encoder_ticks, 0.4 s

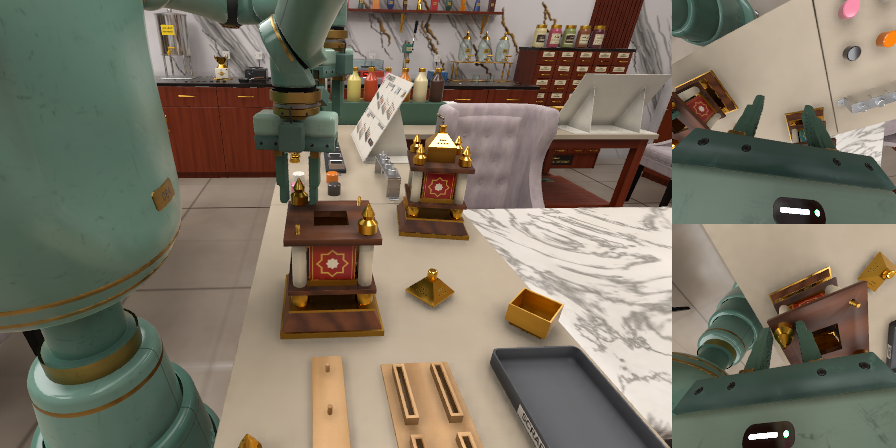R joints 98 -8 -114 97 -110 77 3, 308 91 174, 0 0 -100, 98 -18 0, 33. L joints 72 72 -72 122 121 -112 51, 364 332 250, 0 0 -100, 57 82 0, 54. Torso joints 456. Base. Camera 325 -437 386, 7 89 -44, 100 -7 2
3159,1956,757,3155,798,2927,2079,33,2863,2871,1234,3441,3420,772,2624,54,456,0,0,2048

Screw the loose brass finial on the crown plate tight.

3158,1955,756,3152,799,2927,2077,27,2863,2871,1234,3441,3420,772,2624,54,456,0,0,2048
